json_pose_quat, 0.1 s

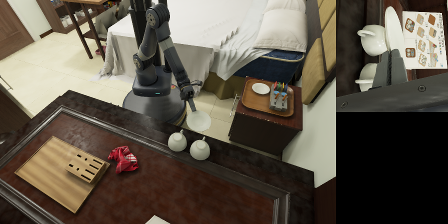R 454 336 271, 89 32 -33, 31 12 94, 3. Base. Camera 1096 300 996, -65 -11 -75, -8 99 -8
{"arm": {"position": [0.454, 0.336, 0.271], "rotation": [0.334, 0.466, 0.669, 0.474], "gripper": 0.003}, "base": [0.000, 0.000, 0.000]}

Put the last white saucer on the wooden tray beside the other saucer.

{"arm": {"position": [0.426, 0.385, 0.264], "rotation": [0.311, 0.433, 0.691, 0.489], "gripper": 0.000}}
